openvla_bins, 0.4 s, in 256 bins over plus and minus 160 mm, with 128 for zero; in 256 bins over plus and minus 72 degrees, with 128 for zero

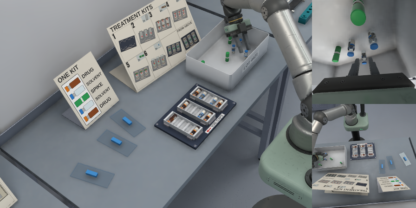R 393 -245 1946, 33 93 16, 89 -36 27, 28. Camera 1312, -6 -69 -72

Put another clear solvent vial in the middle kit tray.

129 136 137 128 128 128 64
